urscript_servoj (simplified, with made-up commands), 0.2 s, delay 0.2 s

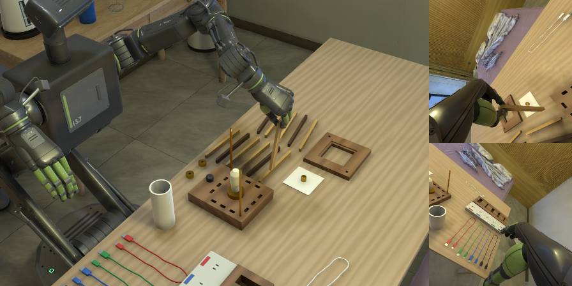R joints 7 115 30 117 -72 78 -142, 368 -327 306, 0 0 -100, 100 0 0, 96, tips 15 -12 123, 21 106 124, 4 106 125, -13 107 122, -28 104 102. L joints 122 25 -113 73 80 -78 41, 627 209 234, -1 37 -93, -100 -3 0, 0, tips 15 -38 124, 18 -55 125, 6 -45 63, -10 -43 56, -22 -42 51. Torso joints 259. Base. Camera 1195 -808 1128, -47 61 -64, 80 59 -3
right: servoj([0.1194, 2.0058, 0.5274, 2.0435, -1.2524, 1.3679, -2.4778])
right: rq_move(0)
right: set_thumb([0.015, -0.012, 0.123])
right: set_index([0.021, 0.106, 0.124])
right: set_middle([0.004, 0.106, 0.125])
right: set_ring([-0.013, 0.107, 0.122])
right: set_little([-0.028, 0.104, 0.102])
left: servoj([2.1304, 0.4278, -1.9803, 1.2720, 1.3915, -1.3546, 0.7242])
left: rq_move(255)
left: set_thumb([0.015, -0.038, 0.124])
left: set_index([0.018, -0.055, 0.125])
left: set_middle([0.006, -0.045, 0.063])
left: set_ring([-0.010, -0.043, 0.056])
left: set_little([-0.022, -0.042, 0.051])
set_torso([0.259])
set_base([0.000, 0.000, 0.0000])

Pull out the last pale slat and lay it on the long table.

right: servoj([0.1194, 2.0042, 0.5259, 2.0452, -1.2544, 1.3675, -2.4775])
left: servoj([2.1703, 0.7819, -1.9489, 1.5322, 1.4257, -1.2794, 0.7697])
left: set_thumb([0.018, -0.055, 0.118])
left: set_index([0.019, -0.040, 0.119])
left: set_ring([-0.011, -0.043, 0.056])
left: set_little([-0.021, -0.042, 0.051])
set_torso([0.260])
set_base([0.000, 0.000, -0.0001])
